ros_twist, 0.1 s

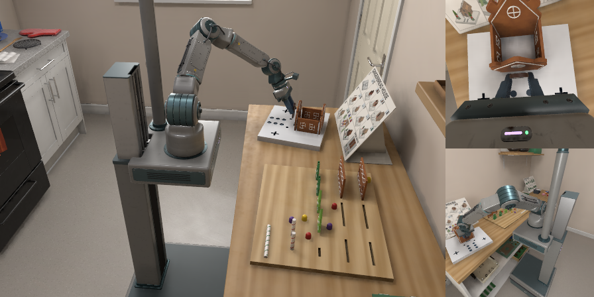R 478 430 102, 49 -12 -87, -24 -97 0, 33. Base. Camera 359 -1272 984, -10 83 -55, 99 11 -1

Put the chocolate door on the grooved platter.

twist: {linear: {x: 0.009, y: 0.002, z: -0.051}, angular: {x: 0.00, y: 0.00, z: 0.00}}
gripper: {position: 0.029}
cmd_vel: {linear: {x: 0.000, y: 0.000}, angular: {z: 0.00}}
